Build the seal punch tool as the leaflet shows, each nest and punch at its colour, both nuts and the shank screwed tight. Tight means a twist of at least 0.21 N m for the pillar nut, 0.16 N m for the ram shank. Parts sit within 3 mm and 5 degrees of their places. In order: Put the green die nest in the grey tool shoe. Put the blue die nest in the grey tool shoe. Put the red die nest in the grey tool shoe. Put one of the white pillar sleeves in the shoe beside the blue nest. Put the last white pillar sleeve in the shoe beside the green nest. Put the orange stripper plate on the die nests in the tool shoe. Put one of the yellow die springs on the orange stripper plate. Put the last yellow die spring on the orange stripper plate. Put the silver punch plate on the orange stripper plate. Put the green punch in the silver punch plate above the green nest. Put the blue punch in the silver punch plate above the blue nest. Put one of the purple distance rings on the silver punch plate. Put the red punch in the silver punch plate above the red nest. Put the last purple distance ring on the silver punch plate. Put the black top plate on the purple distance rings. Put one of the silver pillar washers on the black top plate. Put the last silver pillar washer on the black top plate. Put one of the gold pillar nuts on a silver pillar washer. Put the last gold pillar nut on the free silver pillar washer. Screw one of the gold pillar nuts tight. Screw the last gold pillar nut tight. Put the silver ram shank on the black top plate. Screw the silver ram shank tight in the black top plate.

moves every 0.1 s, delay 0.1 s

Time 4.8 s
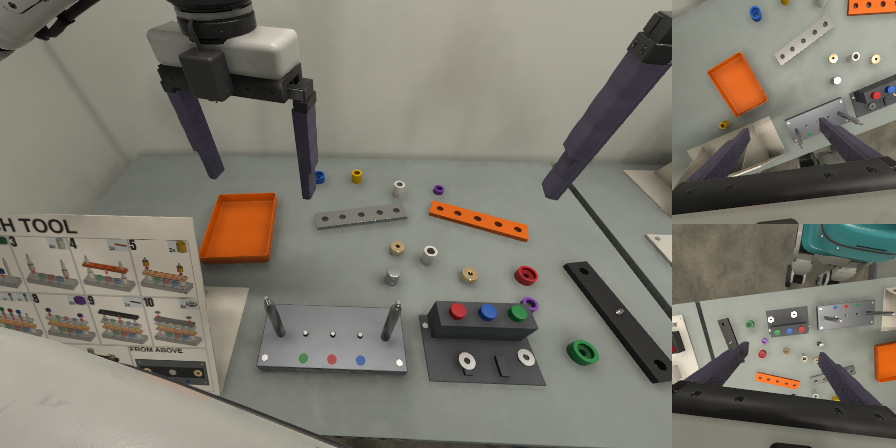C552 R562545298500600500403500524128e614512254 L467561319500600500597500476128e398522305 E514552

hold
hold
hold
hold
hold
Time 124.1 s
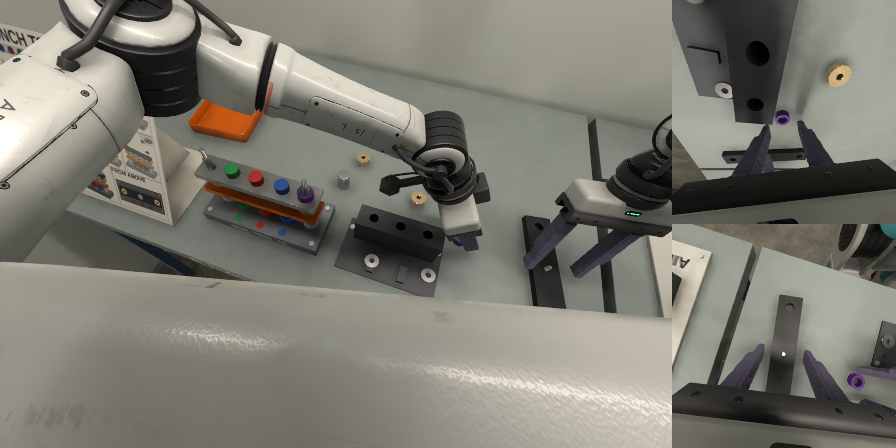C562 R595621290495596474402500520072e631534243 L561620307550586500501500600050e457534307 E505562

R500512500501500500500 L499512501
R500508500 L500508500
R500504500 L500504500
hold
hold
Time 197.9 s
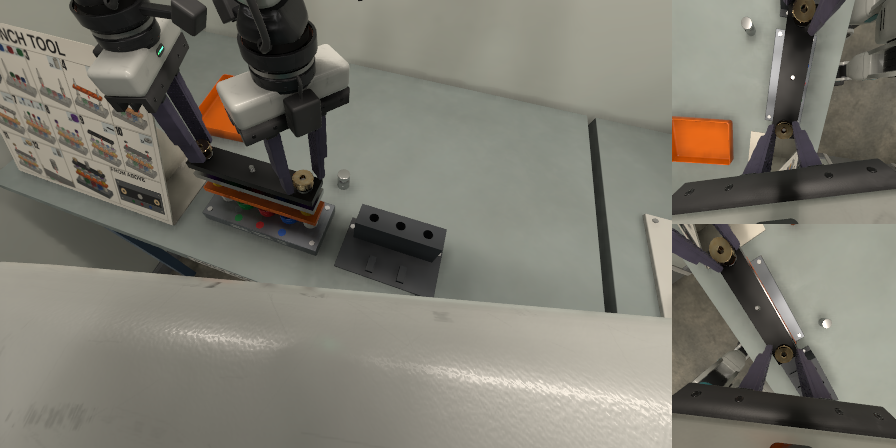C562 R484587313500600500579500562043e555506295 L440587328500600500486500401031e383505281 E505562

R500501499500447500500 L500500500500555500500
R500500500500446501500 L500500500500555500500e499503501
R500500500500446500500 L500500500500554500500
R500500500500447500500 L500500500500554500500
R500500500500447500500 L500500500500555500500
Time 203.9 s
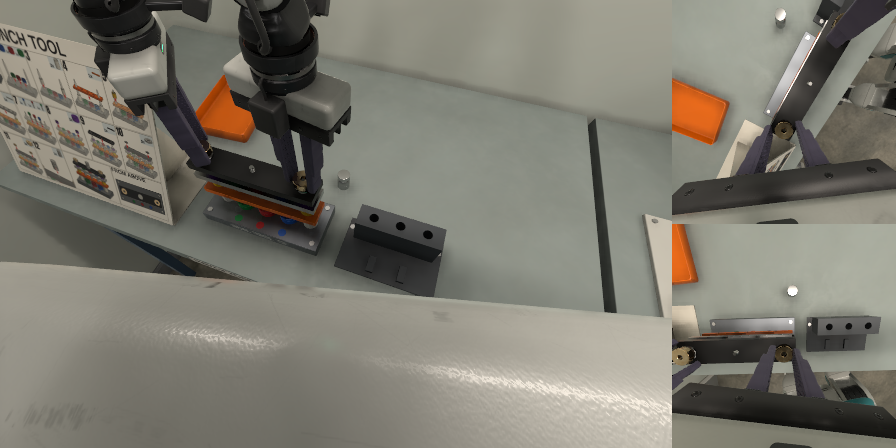C562 R484587313499600500581500441031e553499293 L440587328500600500530500405043e384504281 E505562

R500501500500553499500
R500501500500550499500
R501501500500531500500
R501501500500511500500
hold
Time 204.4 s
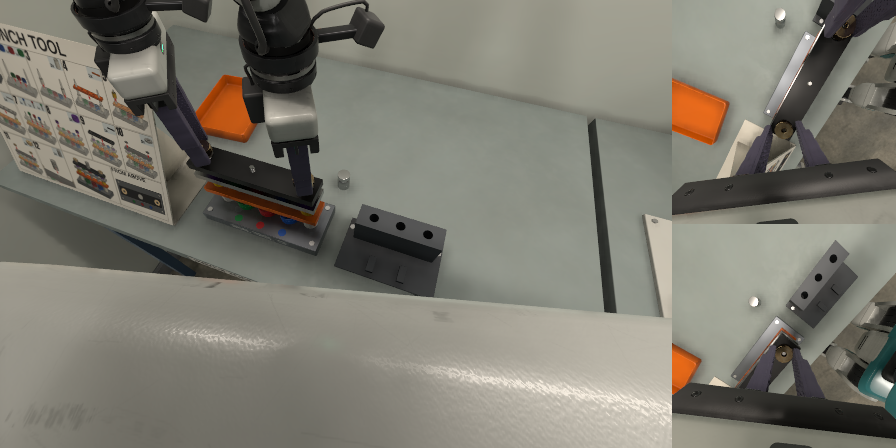C562 R484587313499600500516500401031e550492289 L440587328500600500530500405043e384504281 E505562

R501501500500500499514 L500500500500500500478
R501501500500500499512
hold
R500500500
hold
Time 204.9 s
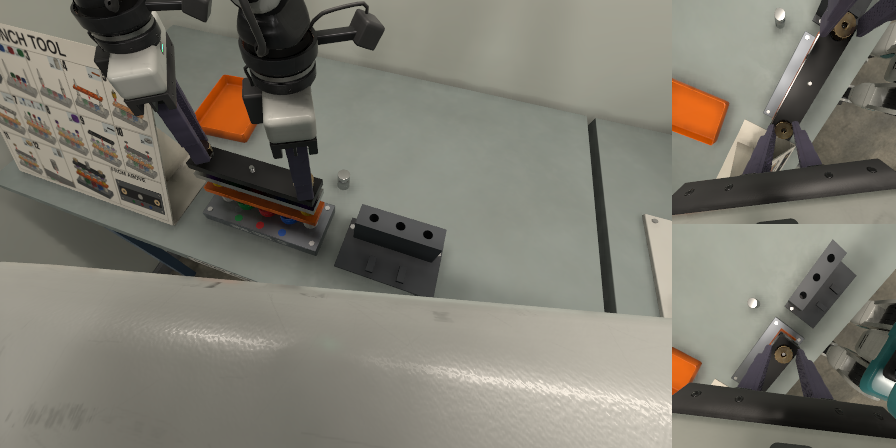C562 R484587313500600500515500401045e549492289 L440587328500600500530500405031e384504281 E505562

hold
R500500500500496500500
R500500500500477500500
R500500500500458501500
R500500500500450501500
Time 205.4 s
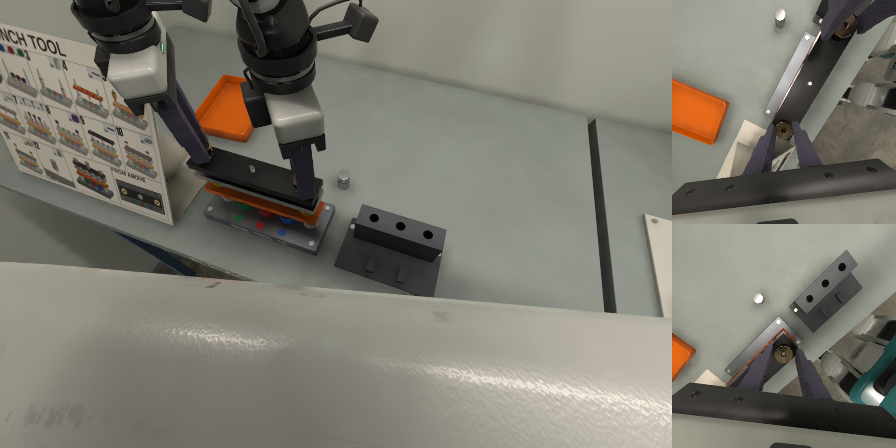C562 R484587313500600500538500408043e550493289 L440587328500600500530500405031e384504281 E505562

R500500500500448500500
R500500500500447500500
R500500500500448500500
R500500500500448500500
R500500500500448500500 L500500500500503500500
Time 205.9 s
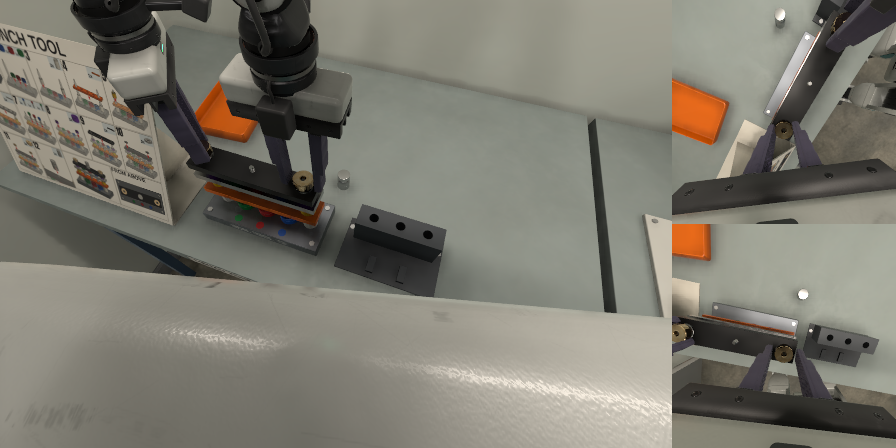C562 R484587313500600500598500481043e554501293 L440587328500600500530500405031e384504281 E505562

R500500500500448500500 L500500500500523500500
R500500500500448500500 L500500500500544500500
R500500500500448500500 L500500500500553500500
R500500500500451500500 L500500500500550500500e500503501
R500500500500469500500 L500500500500531500500
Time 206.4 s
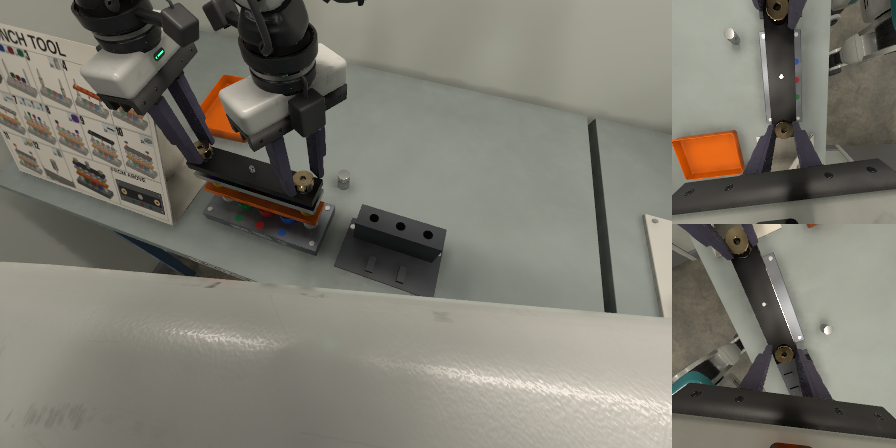C562 R484587313500600500570500572043e556507296 L440587328500600500466500406031e383506282 E505562

L500500500500511500500
hold
hold
R500500500500478500500e501500500
R500500500500456500500 L500500500500504500500
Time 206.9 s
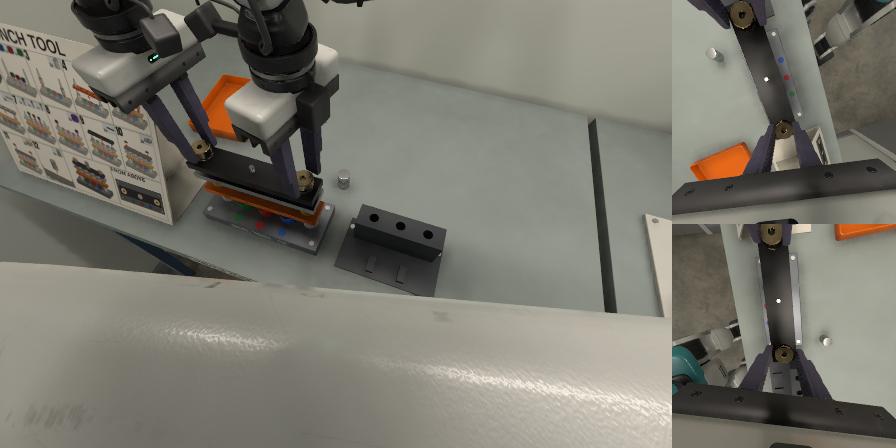C562 R484587313500600500552500585043e556509296 L440587328500600500450500414031e383506282 E505562

R500500500500448500500 L500500500500523500500
R500500500499448500500 L500500500500543500500
R500500500500448500500 L500500500500553500500
R500500500500448500500 L500500499500554500500e499503500
R500500500500447500500 L500500499500554500500
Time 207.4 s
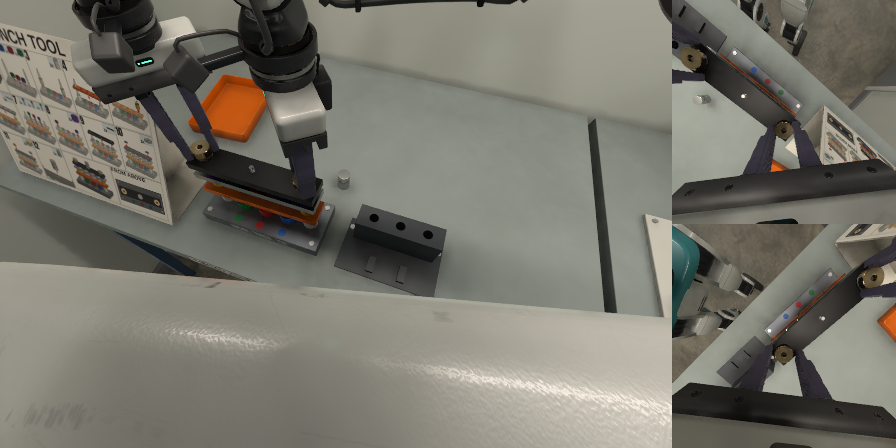C562 R484587313500600500458500591043e557513297 L440587328500600500408500462031e382508282 E505562

R500500500500447500500 L500500499500555500500
R500500500500448500500 L500500499500555500500
R500500499500448500500 L500500499500555500500e499503500
R500500500500448500500 L499500499500554500500
R500500500500448500500 L499500499500554500500
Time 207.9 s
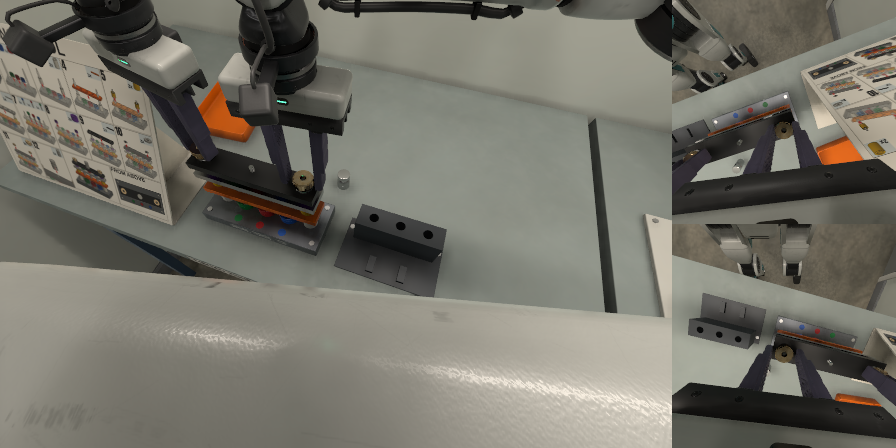C562 R484587313500600500401500514043e558517298 L441587328500600500420500560031e382510282 E505562

R499500500500448499500e499502501 L499500500500555500500e499503500
R499500499500448499500 L499500500500555500500
R500500500500447500500 L499500500500554500500
R500500500500451500500 L499500500500554500500
R500500500500470500500 L499500500500555500500e500501500
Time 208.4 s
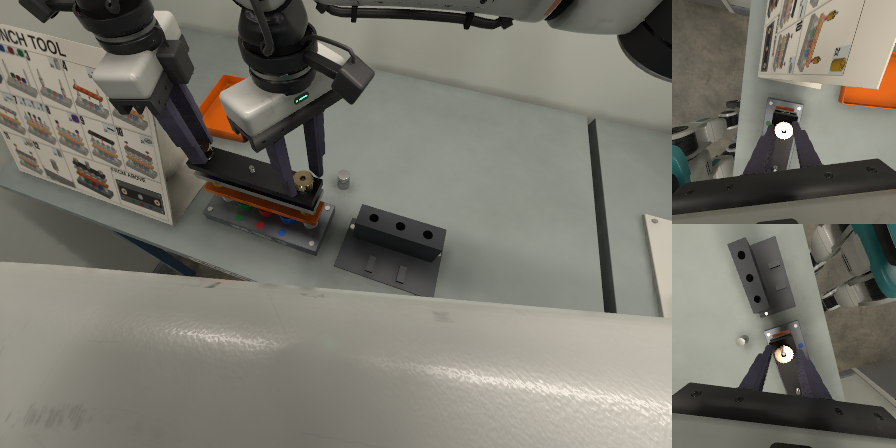C562 R484587313500600500434500425043e557520299 L441588328500600500511500599031e381513283 E505562

L499500500500555500500
R500500500500499500500 L499500500500554500500
L499500500500554500500
L499500501500555500500e500502501
L499500501500551500500
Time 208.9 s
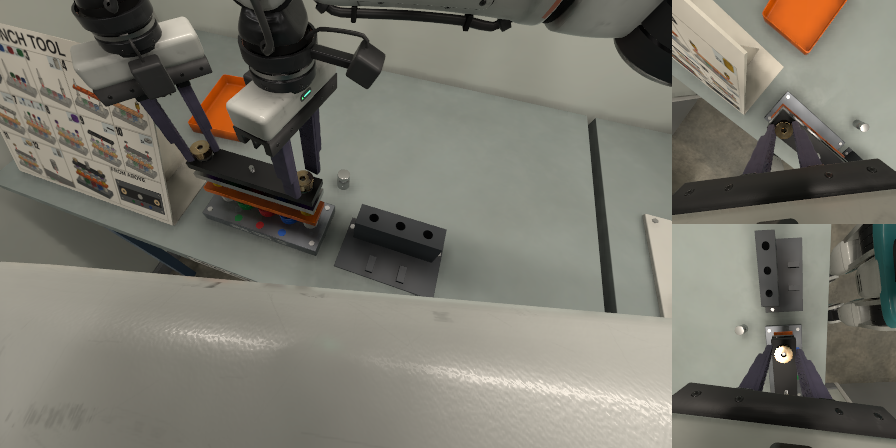C562 R484587313500600500448500414043e557521299 L441587328500600500591500541031e380515283 E505562

L499500501501531500500
L499500501501511500500
hold
R500500500500500500478 L500500501500500500515
L500500501500500500512
hold
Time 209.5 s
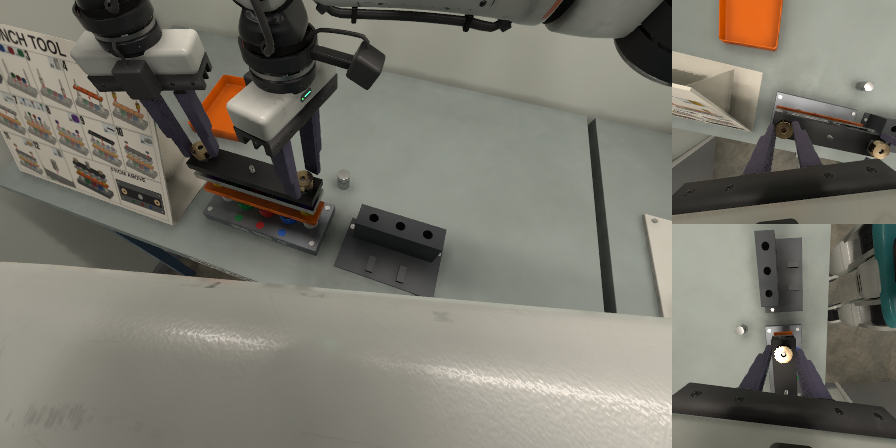C562 R484587313500600500448500414043e558521299 L441588328500600500600500503031e380516283 E505562

hold
hold
hold
L500500499500496500500
L500500499500477500500
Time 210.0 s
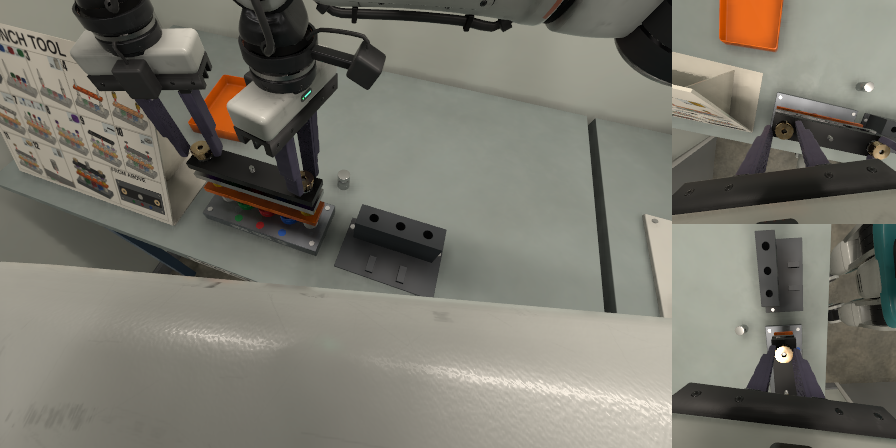C562 R484587313500600500448500414031e558521299 L440588328500600500600500504043e380516283 E505562

L500500500500458500500e501496500
L500500500500450500500
L500500500500448500500
L500500500500448500500e501496500
R500500500500503500500 L500500500500448500500
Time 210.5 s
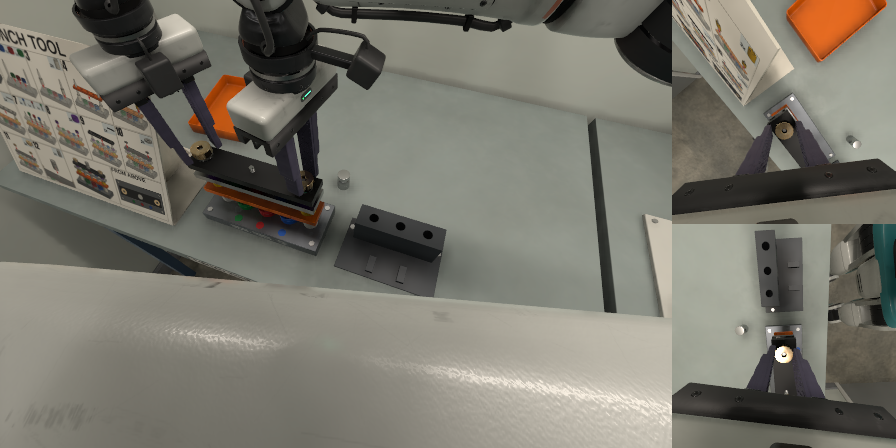C562 R484587313500600500448500414031e558521299 L440588328500600500565500576043e380515283 E505562

R500500500500522500500 L500500500500448500500
R500500500500542500500 L500500500500448500500e501495499
R500500500500551500500 L500499500500448500500
R500500500500552500500 L500499500500448500500
R500500500500552500500e499491499 L500500500500448500500
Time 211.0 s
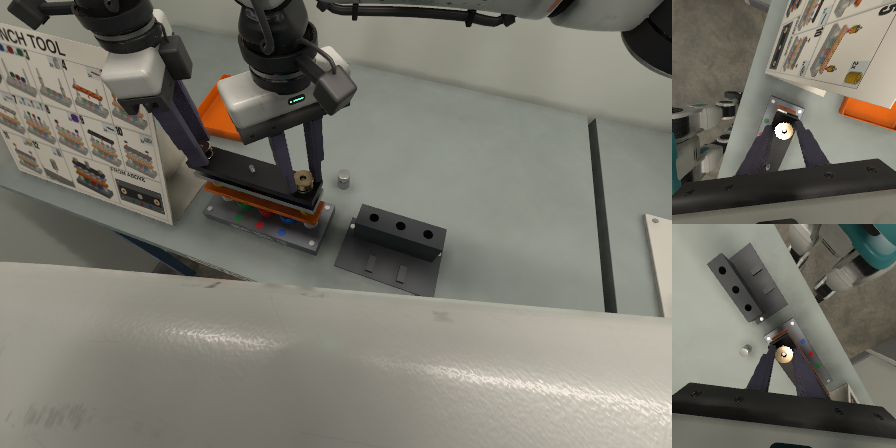C562 R484587313500600500408500461031e558519299 L440587328500600500473500596043e381512283 E505562

R500500500500553500500 L500500500500448500500
R500500500500553500500 L500500500500448500500e502495500
R500500500500553500500 L500501500500448500500
R500500500500553499500 L500500500500448500500
R500500500500553499500 L500500500500448500500e502494499
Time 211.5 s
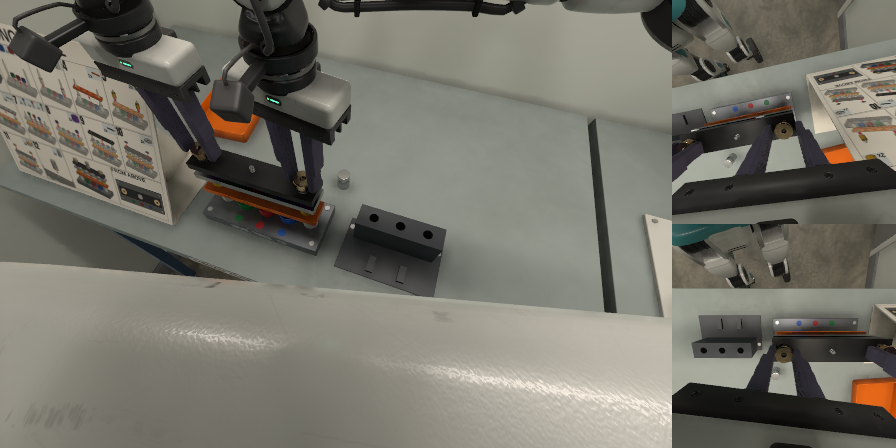C562 R484587313500600500417500556031e557516298 L440588328500600500405500530043e382511282 E505562

R500500500500552500500 L500500500500448501500
R500500500500552500500 L500500500500448501500
R500501500500553500500 L500500500500448500500
R500501500500553500500e499489497 L500500500500448500500e501493499
R500501500500553500500 L500500500500448500500
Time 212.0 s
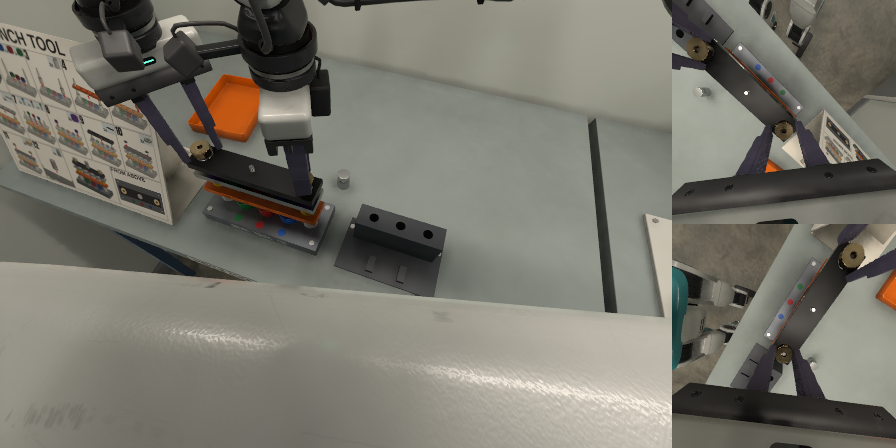C562 R484587313500600500502500600031e557512297 L440587328500600500423500436043e382508282 E505562

R500501500500553500500 L500500500500448500500
R500501500500553499500 L500500500500448500500
R500501500500549499500 L500500501500451500500e503493499
R500500499500531500500 L500500500500470500500
L500500500500490500500
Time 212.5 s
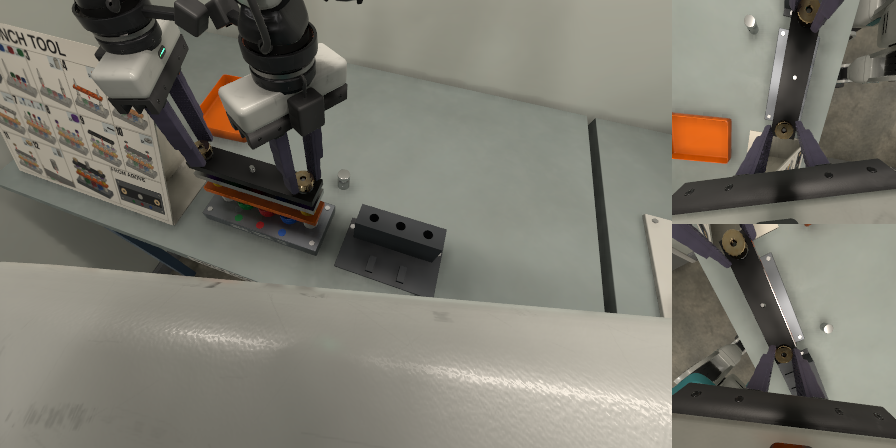C562 R484587313500600499581500559031e556507296 L440587328500600500505500400043e383505282 E505562

R500500499500502500500
L500500500500500500478
hold
hold
hold
hold
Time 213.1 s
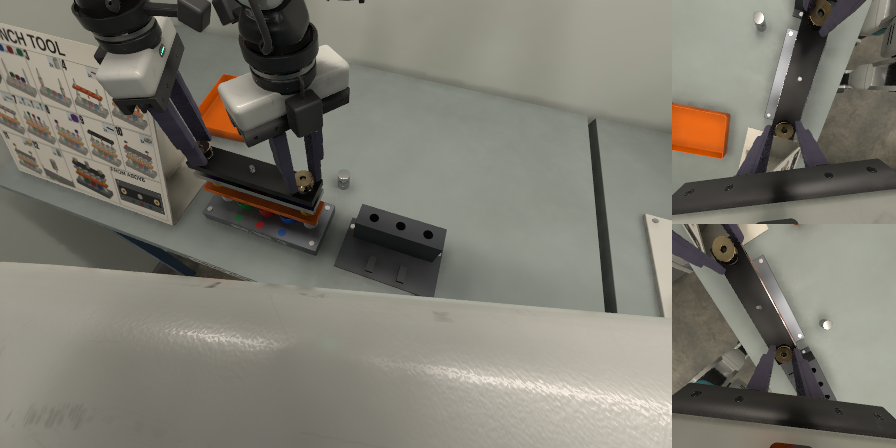C562 R484587313500600500583500555031e556506296 L440587328500600500509500400032e383504281 E505562

hold
R500500500500504500500 L500499500500504500500
R500500500500522500500 L500499500500522500500
R500501500500543500500 L500500500500542500500
R500500500500552500500 L500500500500550500500
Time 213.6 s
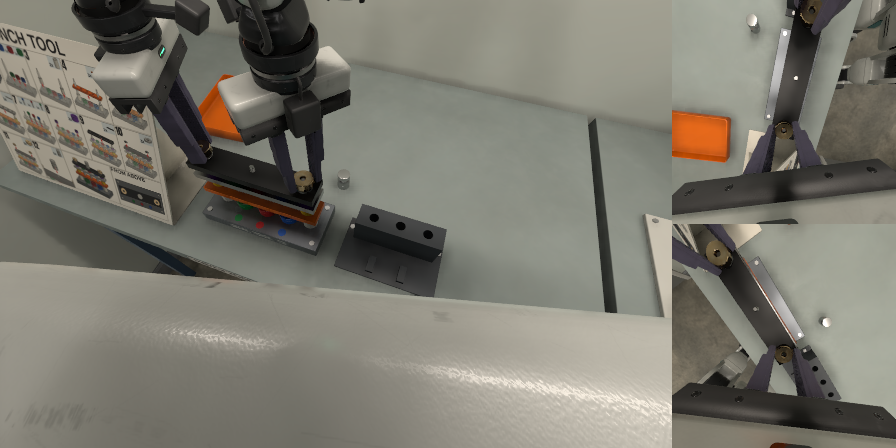C562 R484587313500600500590500544032e556506295 L440587328500600500494500400031e383505282 E505562

R500500500500553499500 L500500500500552500500e499503501
R500500500500553500500 L500500500500552500500
R500500500500553500500 L500500500500552500500
R500500500500553499500e492484492 L500500500500552500500
R500500501500554499500 L500500500500553500500
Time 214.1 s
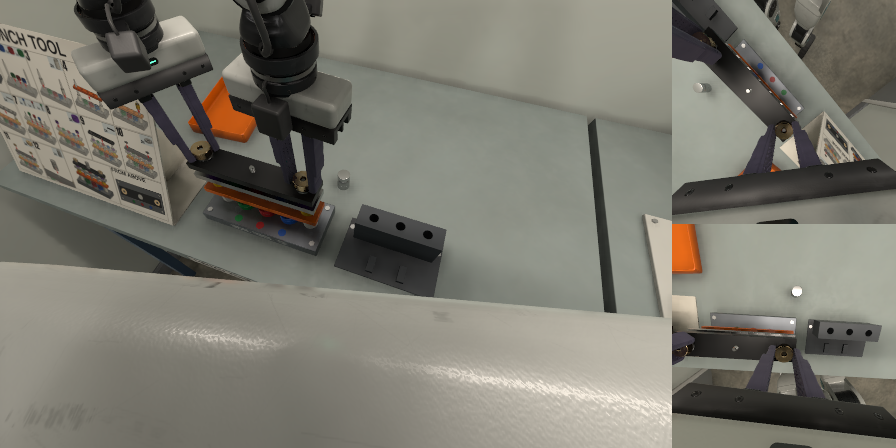C562 R484588313499600500586500449031e554500293 L440588328500600500414500448031e382508282 E505562

R501500500500554499500 L500500500500553500500e498503500
R501500500501550500500 L500500500500552500500
R501500500500531500500 L500500500500552500500
R500500500500511500500 L499500500500553500500
L499500500500553500500e498503499
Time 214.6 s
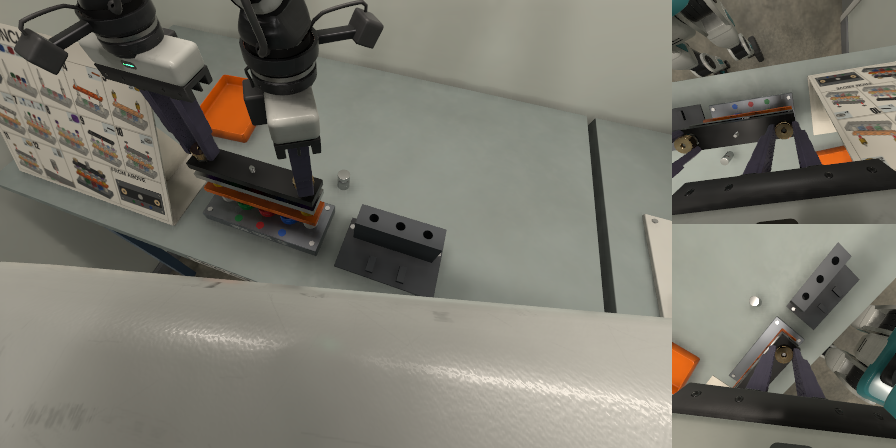C562 R484588313500600500518500402031e550493289 L441588328500600500410500544031e382511283 E505562

L499500500500552500500
L499500500500552500500
L499500500500553500500e499502500
L499500500500553500500
L499500500500552500500
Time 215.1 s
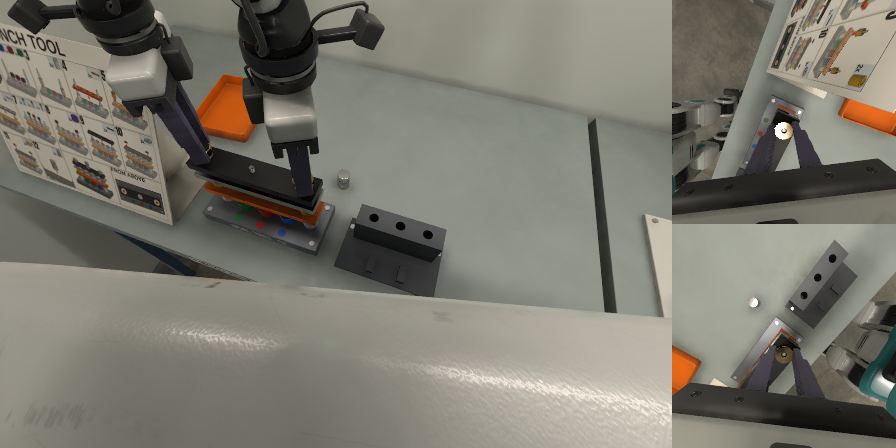C562 R484587313500600500517500401031e550493289 L441588328500600500488500599031e381513283 E505562

L499500500500552500500
L499500500500553500500e500501500
L499500500500553500500
L501500499500553500500
L500500499500553501500
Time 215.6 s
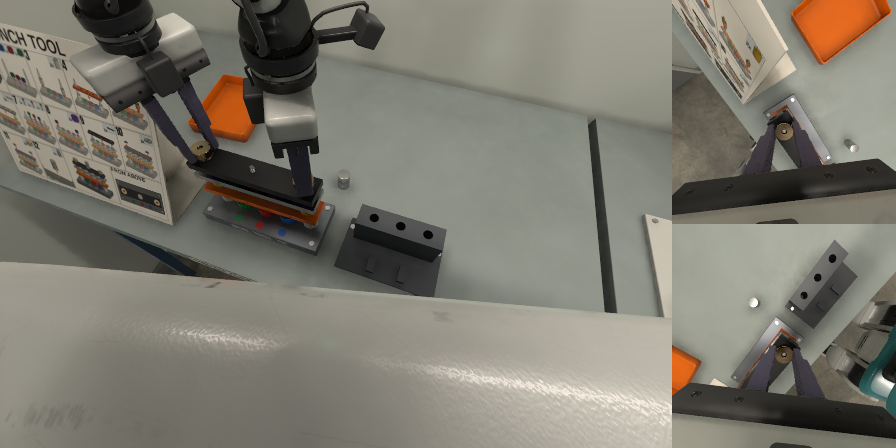C562 R484587313500600500516500401031e550493289 L440588328501600500576499565032e380515283 E505562

L500500499500550501500e500501501
L500500499500531500500
L500500499500512500500
hold
hold
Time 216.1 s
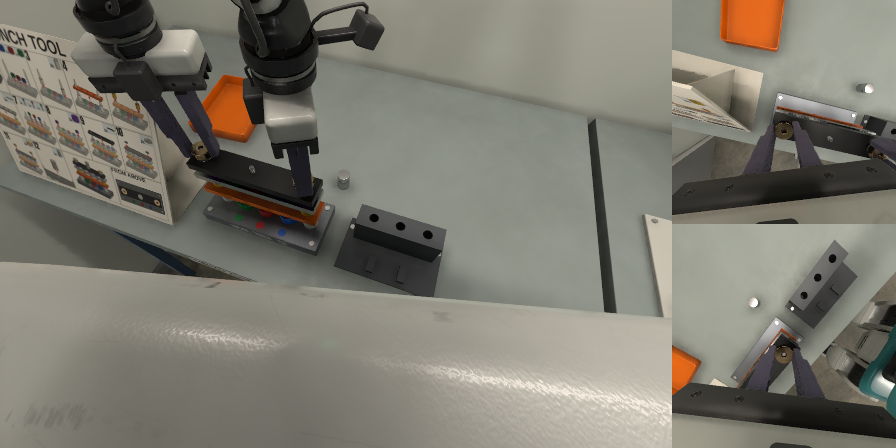C562 R484588313500600500516500401031e550493289 L441588328500600500600500504031e380516283 E505562

R500500500500501500515 L500500500500500500515
hold
hold
hold
hold
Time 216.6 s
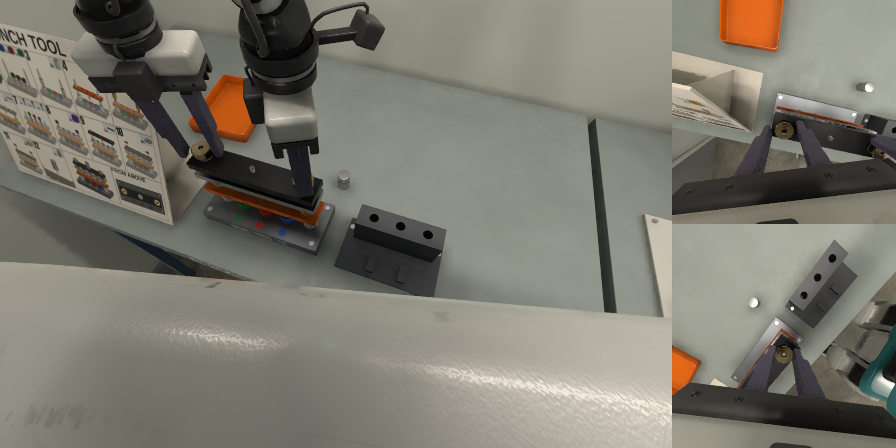C562 R484588313500600500516500401043e550493289 L440588328500600500600500503046e380516283 E505562

hold
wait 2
R500500499500484500500 L500500500500490500500
R500500499500467500500 L500500500500480500500
R500500500500462500500 L500500500500477500500
R500500500500462500500 L500500500500478500500
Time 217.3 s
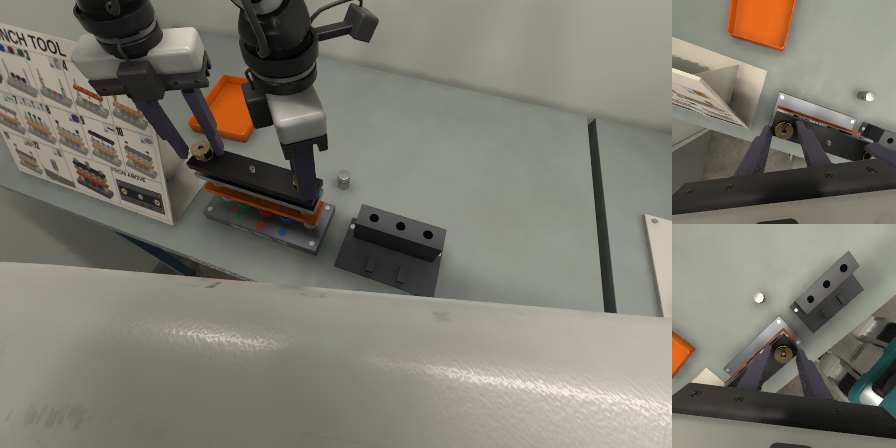C562 R484588313500600500539500408046e551495290 L441588328500600500598500518046e380516283 E505562

R499500501500462500500 L500500500500478500500
R500500500500465500500 L500500500500479500500e501496500
R500500500500478500500 L500500500500487500500
hold
hold
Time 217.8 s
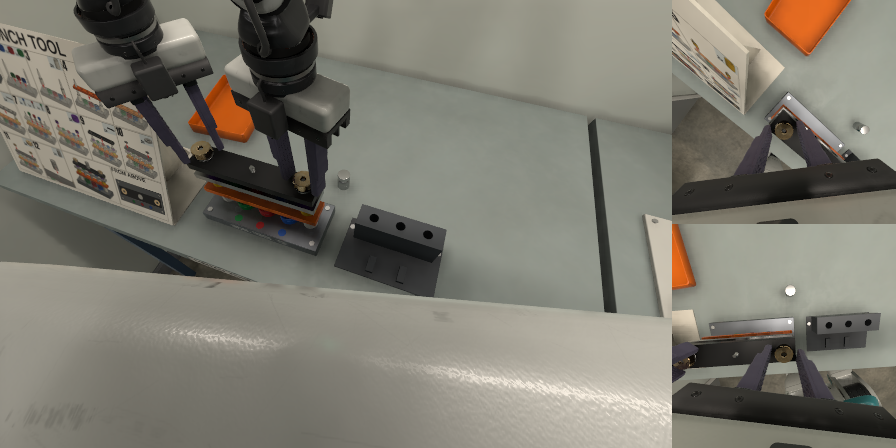C562 R484588313500600500585500448046e553499293 L440588328500600500585500553046e381515283 E505562

R499500500500500500475 L499500500500500500475
hold
R500500500 L500500500
hold
hold
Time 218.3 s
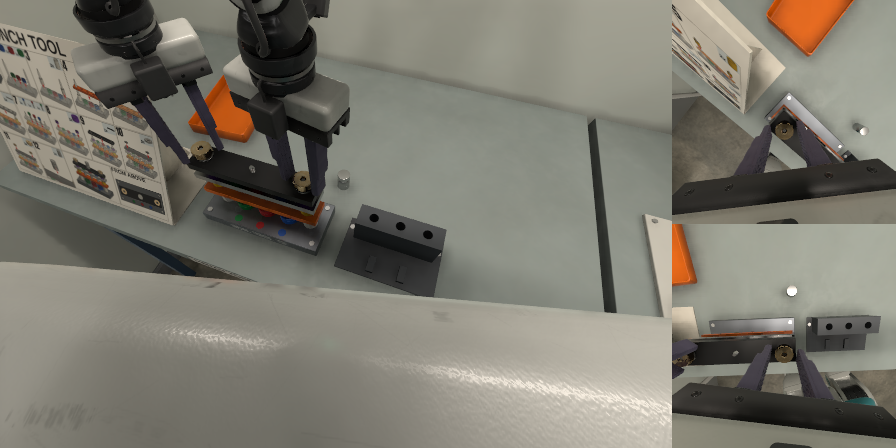C562 R484587313500600500586500449041e553499293 L440588328500600500585500553045e381515283 E505562

hold
R500500500500503500500 L500500500499503500500
R500500500500517500500 L500500500499516500500
R500500500500531500500 L500500500500531500500
R500500500500537500500 L500500500501538500500
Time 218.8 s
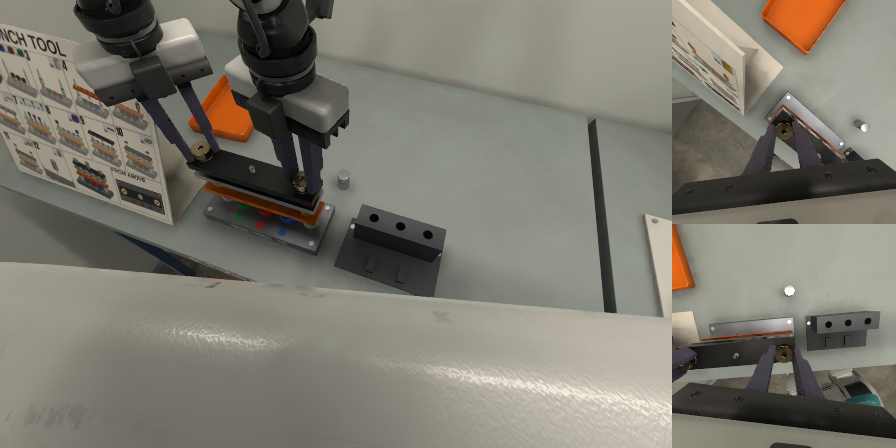C562 R484588313500600500580500440031e553499292 L440588328500600500589500545031e381515283 E505562

R500500500500539500500 L500500500500539500500
R500500500500539500500 L500500500500539500500e500500500
R500500500500537500500 L500500500500536500500
R501500500500523500500 L500500499500523500500
R500500500500508500500 L499500500500509500500
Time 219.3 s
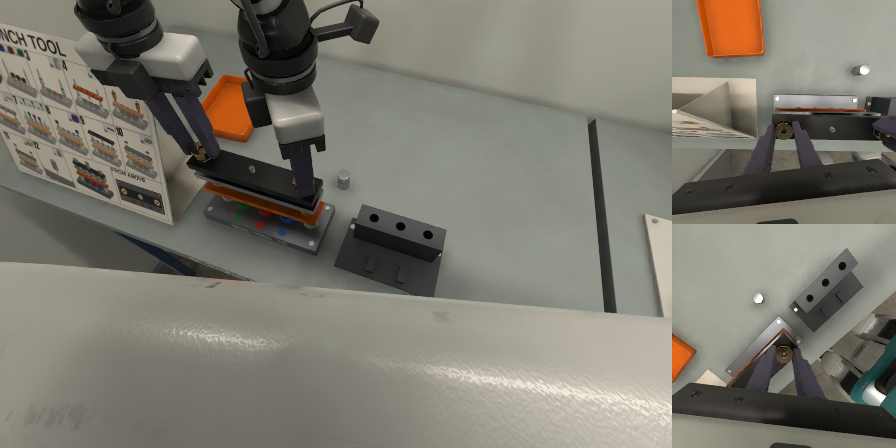C562 R484588313500600500523500403031e550494290 L441588328500600500597500476032e380516283 E505562

L500500500
hold
R500500500500501500515 L500500500500500500515
hold
hold
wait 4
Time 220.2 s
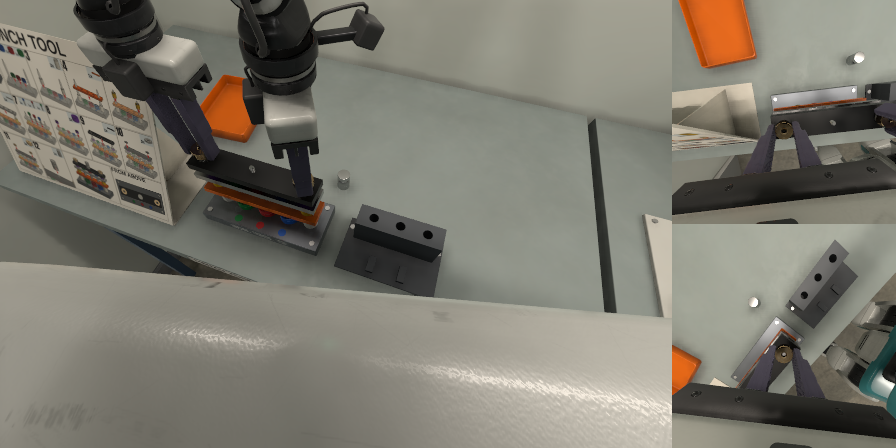C562 R484588313500600500517500401032e550493289 L441588328500600500595500469031e380517283 E505562

hold
hold
hold
L500500500500500500475
hold
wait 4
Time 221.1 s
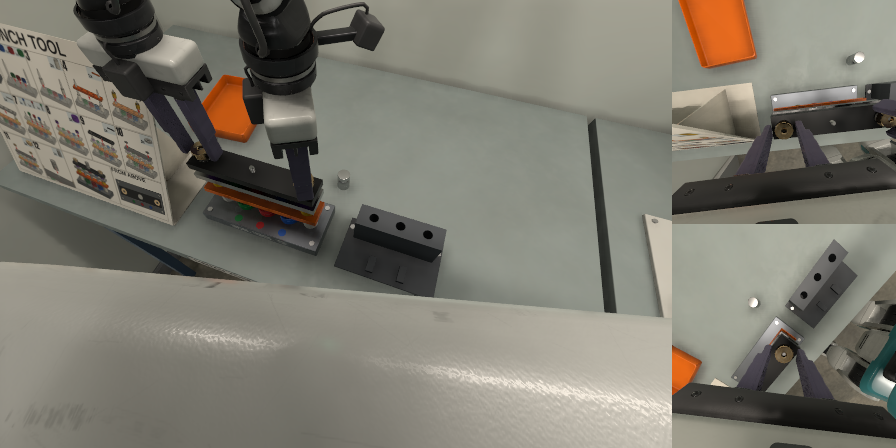C562 R484588313500600500516500401046e550493289 L441588328500600500595500469033e380517283 E505562

hold
hold
L500500500500505500500
L500500500500515500500
L500500500500517500500
hold
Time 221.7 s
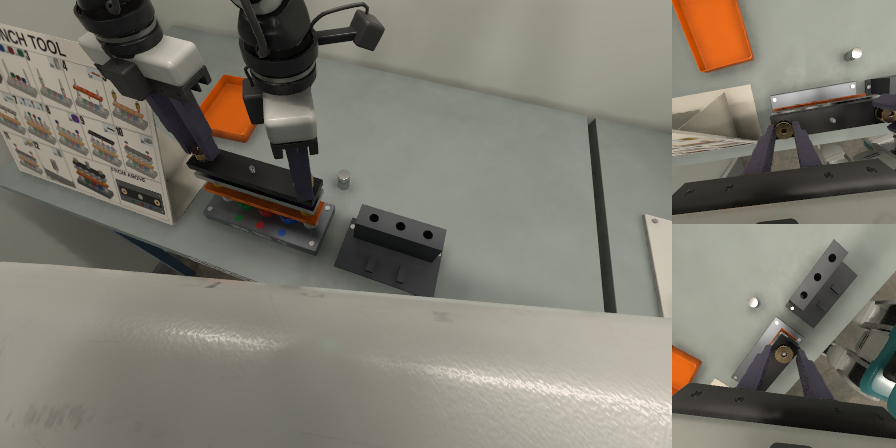C562 R484588313500600500516500401046e550493289 L441588328500600500592500460032e380517283 E505562

L500500500500503500500
hold
hold
L500500500500501500515
hold
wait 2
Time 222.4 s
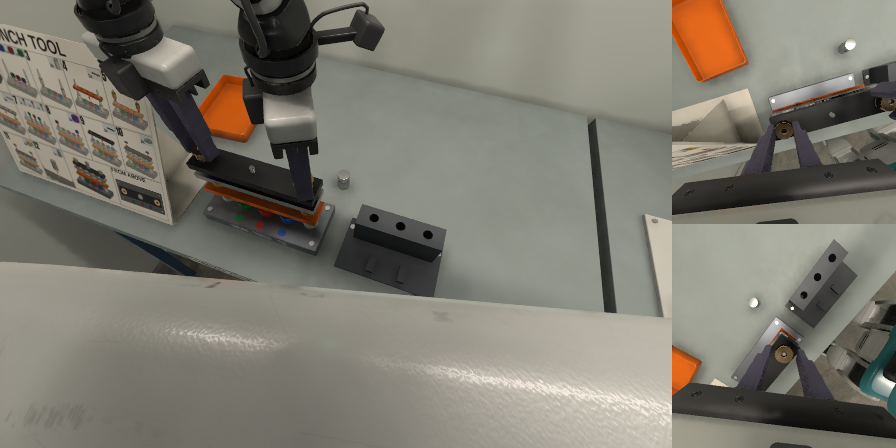C562 R484588313500600500516500401046e550493289 L441588328500600500589500454032e380517283 E505562

hold
hold
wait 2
R502492500 L501492500
R508484501 L503483501500499500500
R524483505 L511482502500494500500
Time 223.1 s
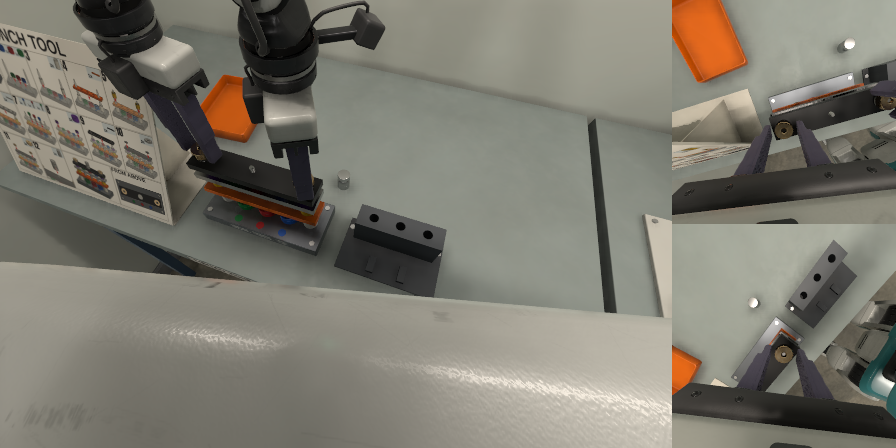C562 R484586313500600500516500401046e551493289 L441587328500600500588500453046e381517283 E505562

R541488509 L520487504500488500505e515488511
R550494512 L529495506500484500500e520488515
R553498512 L533501506500483500500
R553499511 L532505505500482500500
R552500511 L530506506500482500497
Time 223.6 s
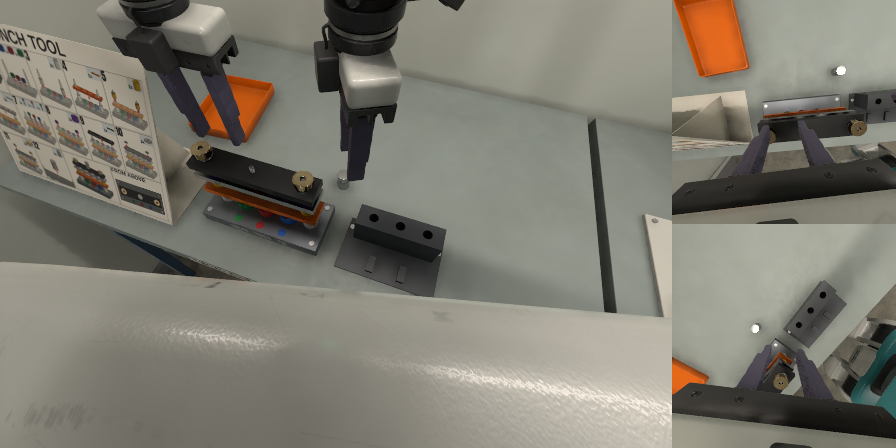C562 R505581318499600501516501401046e570489286 L452581331500600500597500474051e389512290 E505562

R552500512 L531509506500482500500
R553500512 L533512506500482500500
R553500512 L533515507501482500500
R552500512 L532517506501482499500
R551500511 L531519505501482499500e527504512
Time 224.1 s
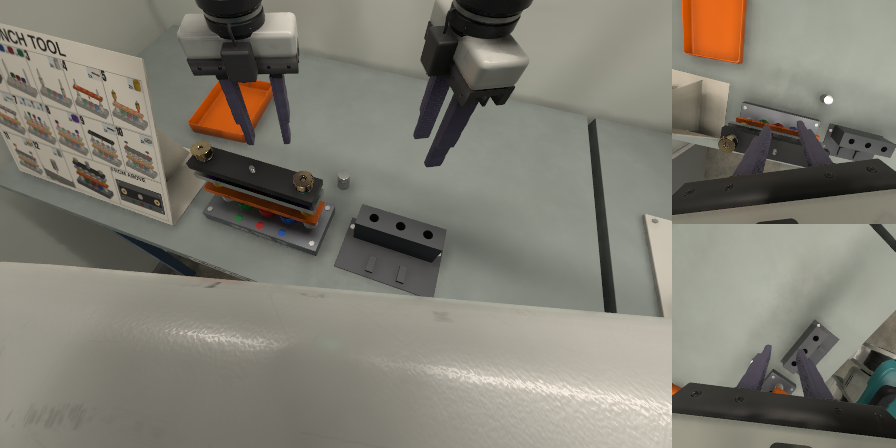C562 R534581325499600500516501401046e591492279 L470587334499600500600501509048e404512300 E505562

R548500511 L530520506500482500500e529504511
R538500508 L530522506500483500500
R525500506 L531523506501483499500
R511500503 L528523505501482499500
R503500501 L525521505501482500500
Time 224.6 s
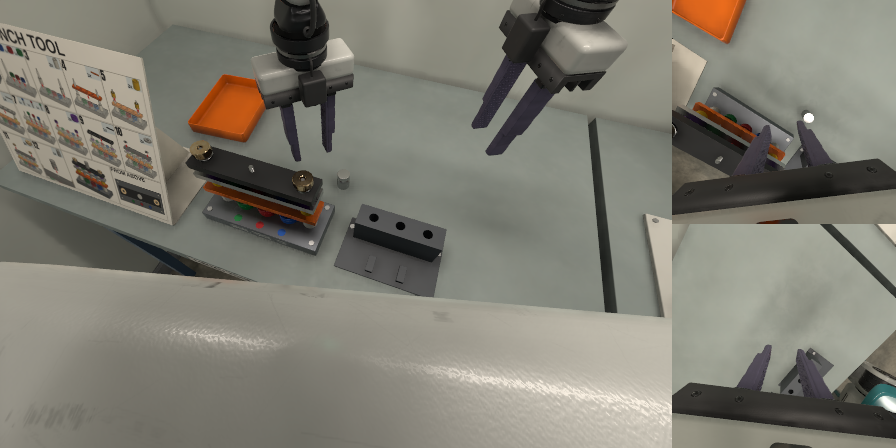C562 R557580330499600500516501401046e604496273 L487598337499600500591501542048e421516306 E505562

L523520505500484500500
L522520504500488499500
L516519503501493499500
L509516502
L504510501
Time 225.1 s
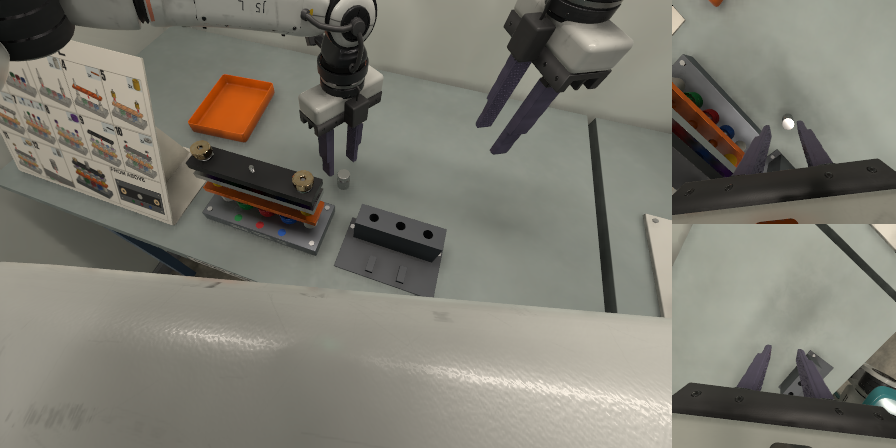C562 R558580330500600500516500401046e604496273 L499610340500600500577501564048e434523309 E505562

L501504501
hold
hold
hold
L501504500
L502510501
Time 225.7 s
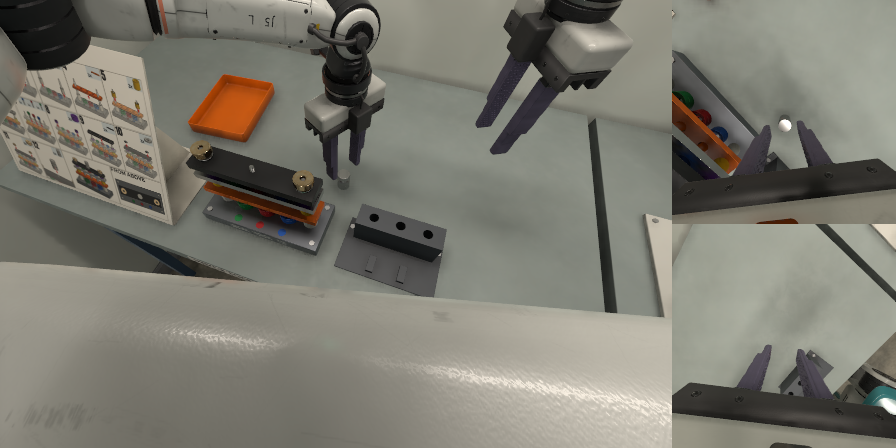C562 R558580330500600500516500401046e604496273 L500612340500600500577500564048e435524309 E505562

L502515501
L501516500
L500513500
L500508500
L500504500
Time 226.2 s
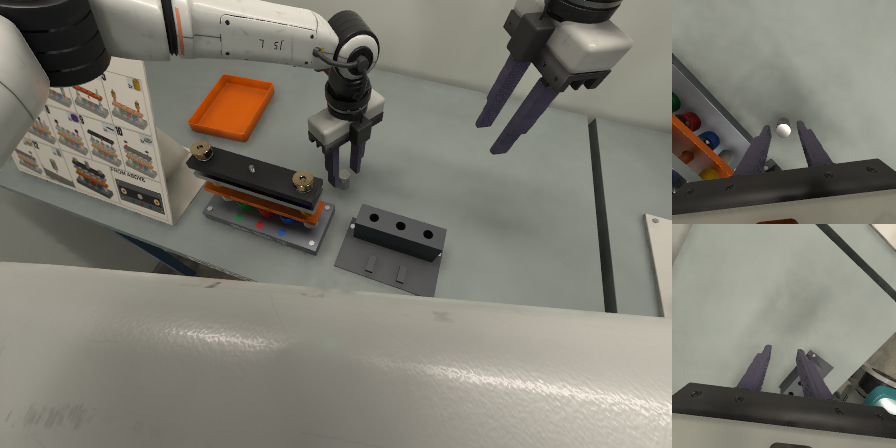C562 R558580330500600500516500401046e604496273 L501620340500600500577500564048e436528309 E505562

hold
hold
L500500500500500500468
hold
hold
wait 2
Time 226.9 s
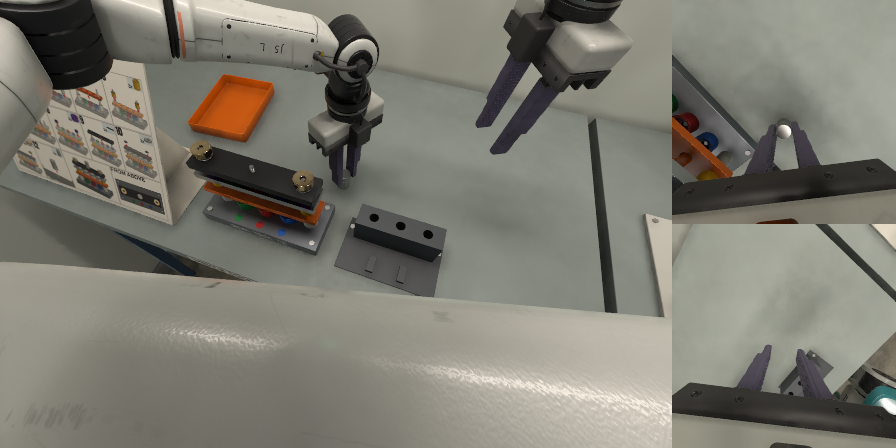C562 R558580330500600500516500401046e604496273 L501620340500600500577500564026e437529309 E505562

hold
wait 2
L500492500
L499482500
L496468498
L491459495500499500500e487474498
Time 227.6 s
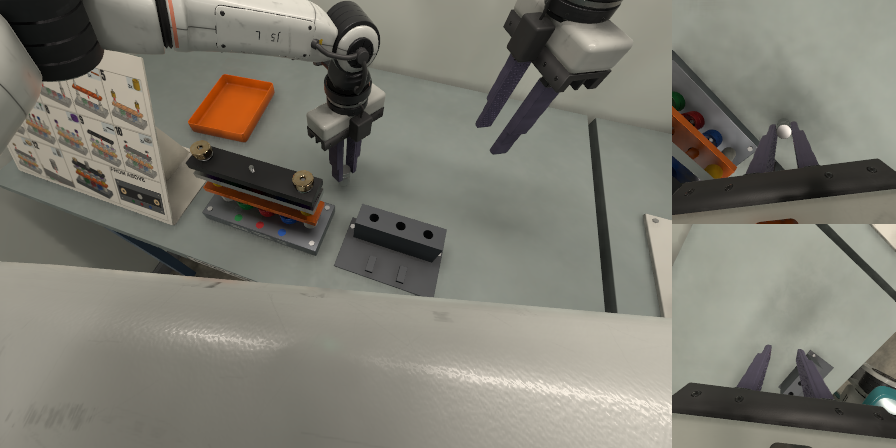C562 R558580330500600500516500401046e604496273 L500615340500600500577500564026e436527309 E505562

L489463494499494500500e486474496
L487473494499488500500e486482497
L487479494499485500500
L486480493500483500500
L484480491500483500500
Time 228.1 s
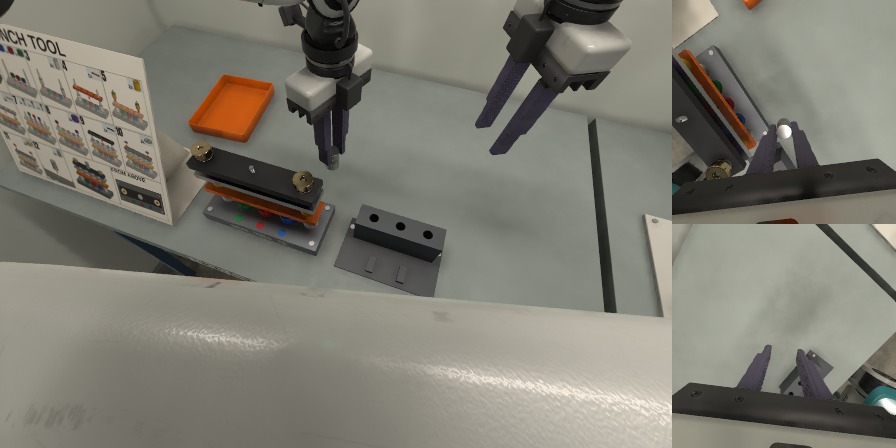C562 R558581330500600500516500401046e604496273 L494599337500600500564500577026e427516307 E505562

L482479491500483501500
L481479490499482501500
L480480490499482500500
L481481491500483500500
L482482491500483500500
